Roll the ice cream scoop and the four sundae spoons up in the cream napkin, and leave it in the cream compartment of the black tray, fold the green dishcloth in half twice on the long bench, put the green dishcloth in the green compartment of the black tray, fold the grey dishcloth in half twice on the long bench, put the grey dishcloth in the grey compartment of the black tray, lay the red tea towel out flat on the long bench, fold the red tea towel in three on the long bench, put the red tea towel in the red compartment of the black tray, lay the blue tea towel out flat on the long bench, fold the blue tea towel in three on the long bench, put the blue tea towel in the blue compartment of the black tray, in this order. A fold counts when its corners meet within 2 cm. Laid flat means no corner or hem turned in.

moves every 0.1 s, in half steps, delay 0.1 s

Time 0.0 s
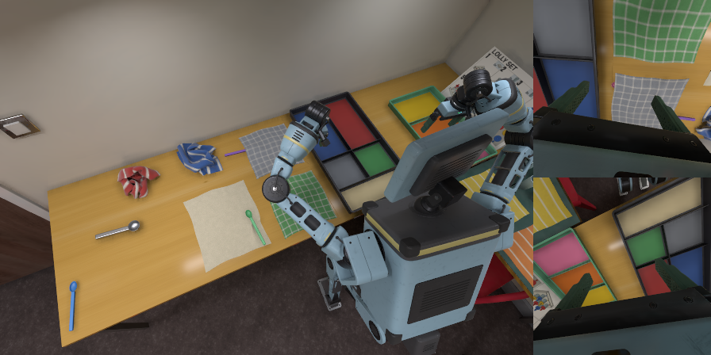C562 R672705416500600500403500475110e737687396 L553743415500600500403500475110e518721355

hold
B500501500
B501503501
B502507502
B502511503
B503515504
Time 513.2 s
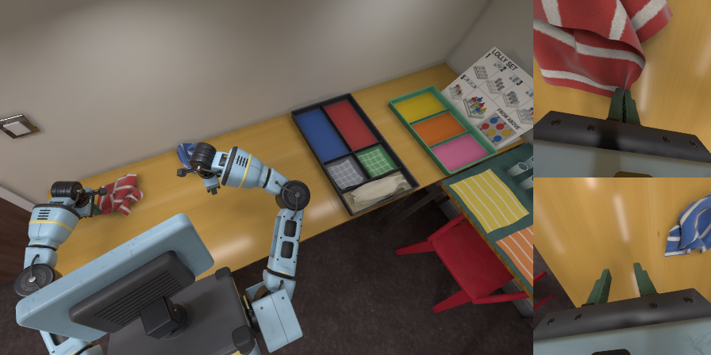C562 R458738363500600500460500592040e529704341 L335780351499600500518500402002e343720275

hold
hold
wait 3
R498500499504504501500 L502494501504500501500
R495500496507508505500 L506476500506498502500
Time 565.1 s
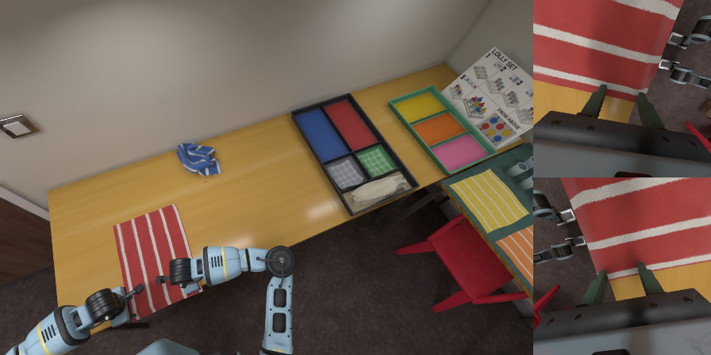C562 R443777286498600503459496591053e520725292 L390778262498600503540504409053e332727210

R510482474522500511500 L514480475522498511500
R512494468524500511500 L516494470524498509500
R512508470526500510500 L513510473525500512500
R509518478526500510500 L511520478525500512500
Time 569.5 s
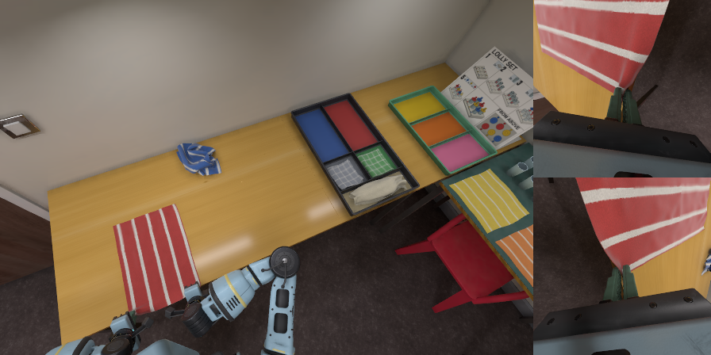C562 R446777279477583551466444576006e524725291 L393777256477583551534556424002e331725208

R502504494 L501504496
hold
L501500498500500500497
R500502500500500500497
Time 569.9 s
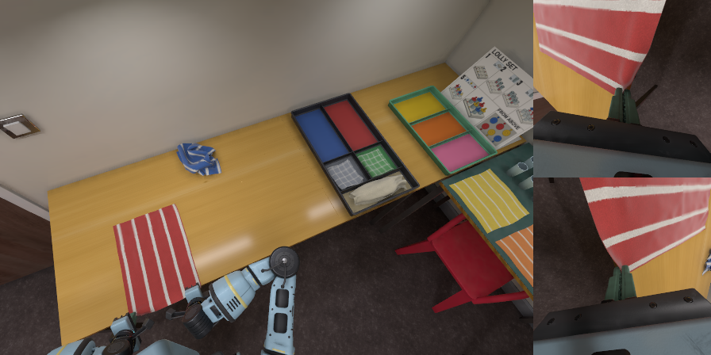C562 R446778278477583551466444576002e524725291 L393778255477583551534556424002e331726208

L500500500
hold
hold
R499494502496500499500 L499494502496500499500
R498486506493500497500 L499486504494500498500
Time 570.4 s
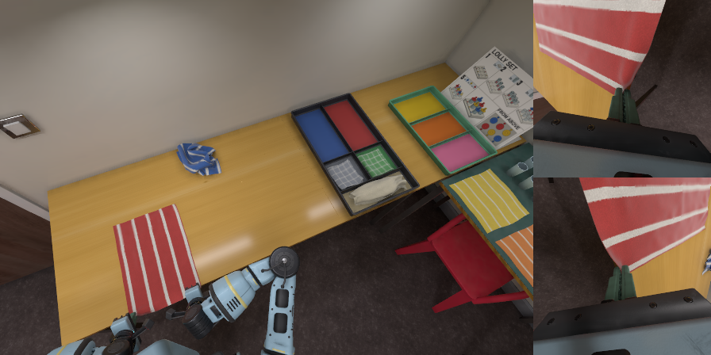C562 R446778278477583551466444576002e524725291 L393778255477583550534555424002e331726208

R497478507489500496500 L498480506491500495500
R495472509487500495500 L496476509488500493500
R494470510485500494500 L496474509486500492500
R493472512484500492500 L496474511483500493500
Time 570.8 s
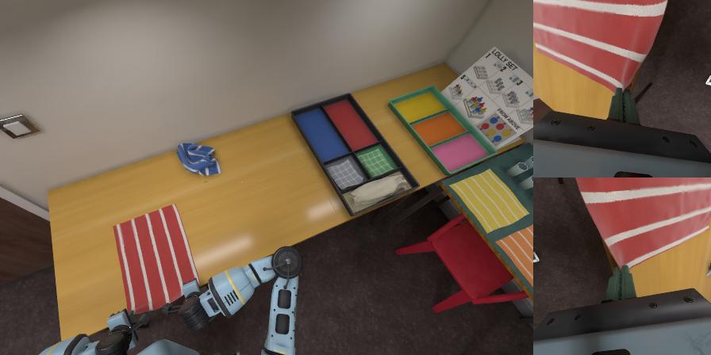C562 R445773280480588544465452580002e525722291 L393773256480588544536548420002e331723207

R494476515482500491500 L495474513481500493500
R494478515480500490500e496480499 L496476516480500490500
R494476515479500492500 L496476516480500490500e507484505
R494476515479500492500 L496476516480500490500e505482504
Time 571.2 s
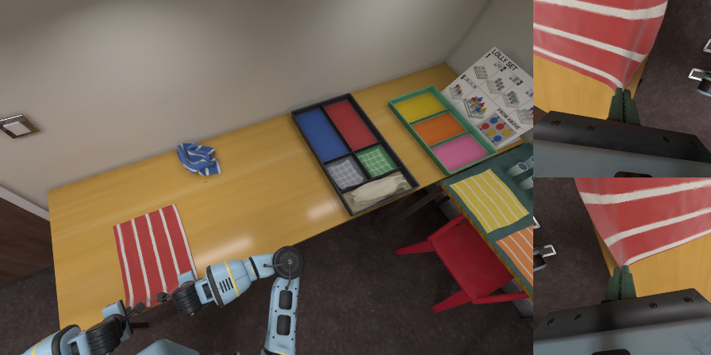C562 R444767283486594531462466586002e525719291 L392768259486594531539534414002e331720207

R496478516479500492500 L493478517479500492500
R496478516480498490500 L492478516479500492500
R495480513484500492500 L493482512484500492500
R495486509489500496500 L495488509490500494500
